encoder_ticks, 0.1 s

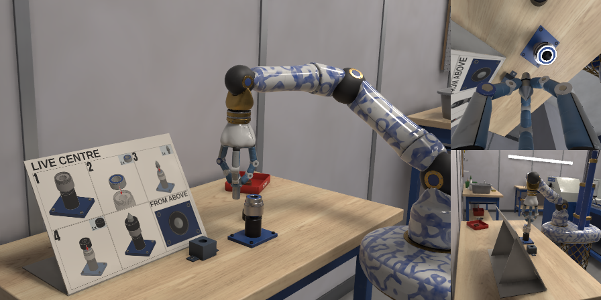R joints 5 54 84 80 -54 90 -113, 462 312 1034, 1 1 -100, -99 -11 -1, 18, tips 0 -17 145, 15 8 146, -15 9 146. Torso joints 504. Base. Camera -417 1337 1445, 65 -72 -24, -74 -67 2
2110,2661,3001,2959,1436,3076,759,18,0,-17,145,15,8,146,-15,9,146,504,0,0,2048

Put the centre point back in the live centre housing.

2207,2643,3059,3019,1454,3095,699,3,0,-4,139,-3,-2,135,3,-2,135,503,0,0,2048
